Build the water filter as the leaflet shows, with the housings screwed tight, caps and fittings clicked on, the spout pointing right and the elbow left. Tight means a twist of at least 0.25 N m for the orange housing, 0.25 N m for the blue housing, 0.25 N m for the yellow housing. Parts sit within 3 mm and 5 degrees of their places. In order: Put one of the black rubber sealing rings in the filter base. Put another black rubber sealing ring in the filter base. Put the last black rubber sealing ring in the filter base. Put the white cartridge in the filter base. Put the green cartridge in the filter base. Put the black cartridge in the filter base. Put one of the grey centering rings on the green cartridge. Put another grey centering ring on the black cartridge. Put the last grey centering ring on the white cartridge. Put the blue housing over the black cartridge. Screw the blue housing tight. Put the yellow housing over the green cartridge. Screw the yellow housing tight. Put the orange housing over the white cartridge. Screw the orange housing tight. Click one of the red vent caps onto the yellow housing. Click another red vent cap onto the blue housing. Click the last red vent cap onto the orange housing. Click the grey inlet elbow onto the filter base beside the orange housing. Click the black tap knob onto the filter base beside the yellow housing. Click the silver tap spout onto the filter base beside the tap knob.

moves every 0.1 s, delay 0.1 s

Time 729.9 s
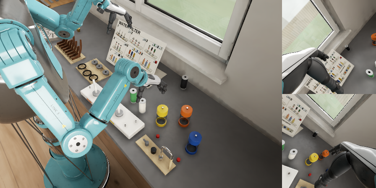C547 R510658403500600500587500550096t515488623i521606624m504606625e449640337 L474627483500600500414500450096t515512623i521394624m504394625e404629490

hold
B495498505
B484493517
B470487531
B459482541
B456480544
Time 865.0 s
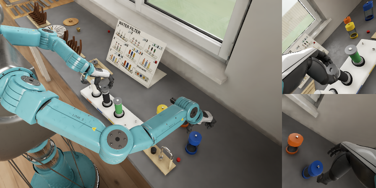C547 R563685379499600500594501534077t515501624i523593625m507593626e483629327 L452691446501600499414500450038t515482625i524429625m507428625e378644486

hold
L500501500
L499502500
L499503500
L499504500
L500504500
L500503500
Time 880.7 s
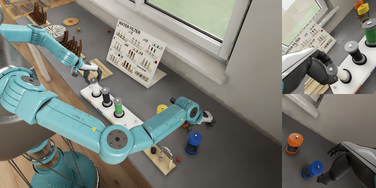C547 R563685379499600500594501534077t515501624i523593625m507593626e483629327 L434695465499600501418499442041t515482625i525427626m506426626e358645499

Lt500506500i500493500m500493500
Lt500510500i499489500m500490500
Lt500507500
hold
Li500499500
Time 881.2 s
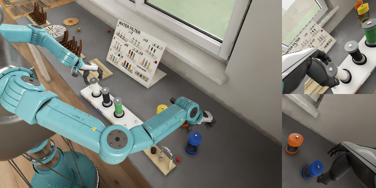C547 R563685379499600500594501534077t515501624i523593625m507593626e483629327 L434696465499600501418499442060t515491625i524416626m506416626e358645499

hold
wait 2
R500503500 L500489500
R500507500 L500477501501501500500
R500510500 L496467505501503500500
R500512500 L491465510500505500500
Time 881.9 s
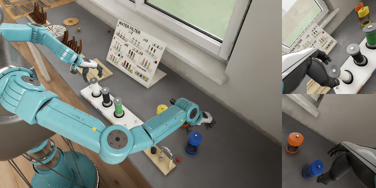C547 R563687379499600500594501534077t515501624i523593625m507593626e482630327 L433689465499600502418500443062t515492625i524415626m506415626e359643500

R500512501 L483473519499510500500
R500513500 L476483527500514500500e458478523
R500513500 L472491531500516500500
R500512500 L471495531499517501500
R500512500 L471497531499517501500
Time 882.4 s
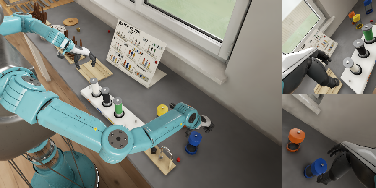C547 R563694379499600500594501534077t515501624i523593625m507593626e482632329 L422679477499600502407500463062t515492625i524415626m506415626e342633510

R500512501 L472496531499516500500
R500513500 L472496532500516500500
R500513500 L472497532500516500500
R500512500500500499500 L473497532499517500500
R500512500 L473496531499516500500
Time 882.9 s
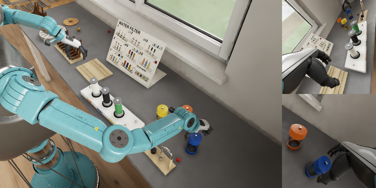C547 R563701379499600500594501534077t515501624i523593625m507593626e482635331 L407677494499600501400499492062t515492625i524415626m506415626e315623512

R501511500 L475496529500515500500
R501510500 L478497524500513500500
R500507501 L484498518500510500500
R500505501 L489498513500507500500
L494499507
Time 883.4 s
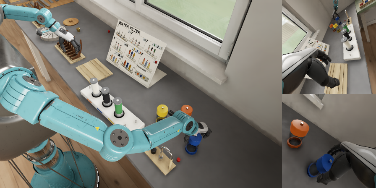C547 R563705379500600500594500534077t515501624i523593625m507593626e481638333 L396675507500600501401500515062t515492625i524415626m506415626e302617509

hold
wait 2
Rt500505500i500494500m500495500
Rt500511500i500488500m500489500
Rt500512500i500487500m500488500
Rt500511500i500488500m500488500
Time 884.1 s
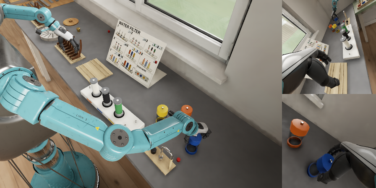C547 R563706379500600500594500534072t515503624i523590625m507590626e481638333 L395675508500600501401500517062t515492625i524415626m506415626e301617508

Rt500510500i500488500m500488500
Rt500498500i500501500m500487500
Rt501508499i500498499m500497498
Rt502521497i499494499m500495497
Rt502531494i499488498m499492496
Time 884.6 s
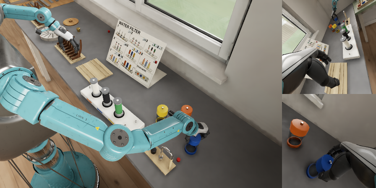C547 R563706379500600500594500534053t515509625i524578625m507576626e481638333 L395675508500600501401500517062t515492625i524415626m506415626e301617508

R500500500t501527496m499489497
Rt501527495i499485498m499485496
R500498500m500485496
R500487500500499500500
R500475500500497500500
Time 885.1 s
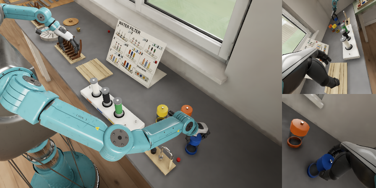C547 R563706379500600500594500534050t515513624i524578625m506578625e481638333 L395675508500600501401500517062t515492625i524415626m506415626e301617508

R498465501500492500500
R495462502500486500500
R493462503500482500500
R493464503500481500500
R493466504500481501500
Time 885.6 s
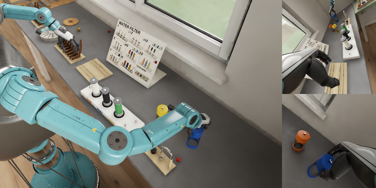C547 R562691380500600500588500548050t515513624i524578625m506578625e482631326 L395675508500600501401500517062t515492625i524415626m506415626e301617508

R493466504500481501500
R493468504500481500500
R492468505501482500500
R489471506500482501500
R487474508500481501500
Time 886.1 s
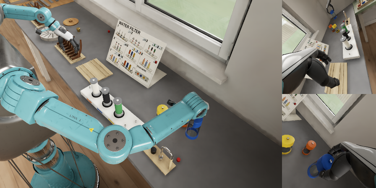C547 R558673381501600499566500575050t515513624i524578625m506578625e483625324 L395675508500600501401500517062t515492625i524415626m506415626e301617508

R483477510500481500500
R480480512500482500500
R476484514500482501500
R473488516500481501500
R469493519500481500500t503528495e500497498
